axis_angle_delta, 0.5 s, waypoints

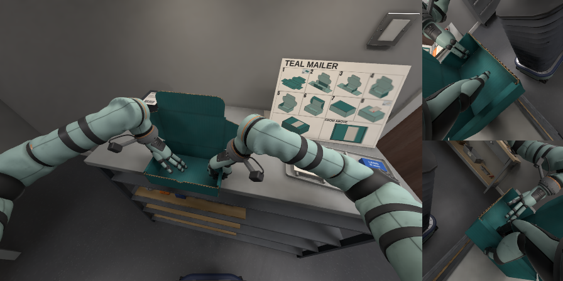R 439 -34 869, -3 -15 -99, 21 97 -15, 4, tips 13 35 103, 18 51 104, 4 52 103. L 493 178 865, 6 36 -93, 12 93 36, 25, tips 47 -87 63, 22 -121 81, 4 -129 85. Base. Head 0 31. Camera 209 -1 1269, 70 0 -71, 0 -100 0

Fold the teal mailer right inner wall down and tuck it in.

right position: 0.1 0.0 0.0; rotation: -0.63 0.74 0.24 0.1; gripper: 1.1; thumb: 0.0 -0.3 0.0; index: 0.2 0.4 0.0; middle: 0.0 0.4 0.0
left position: 0.0 0.4 -0.8; rotation: 0.99 0.06 -0.09 3.0; gripper: 1.0; index: 0.0 0.0 0.0; middle: 0.2 1.3 1.3
base: 0.0 0.0 0.0
head: -0.1 0.0
